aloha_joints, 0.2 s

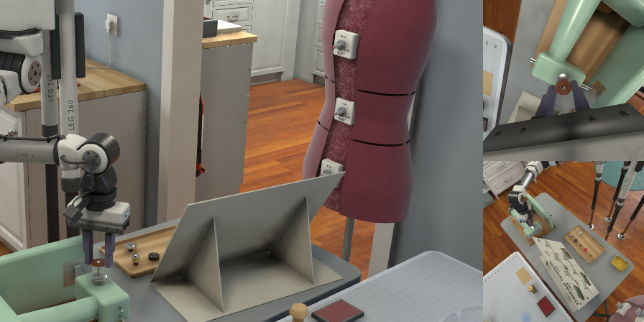R joints 39 81 -84 94 82 -96 -91, 779 70 164, 0 0 -100, -57 -82 0, 30. Torso joints 666. Base. Camera 2051 -251 901, -84 41 -37, 41 91 7
[0.687, 1.418, -1.475, 1.639, 1.423, -1.675, -1.595, 0.27, 0.666, 0.000, 0.000, 0.000]

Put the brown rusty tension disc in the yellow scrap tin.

[0.685, 1.426, -1.464, 1.640, 1.431, -1.685, -1.593, 0.25, 0.666, 0.000, 0.000, 0.000]
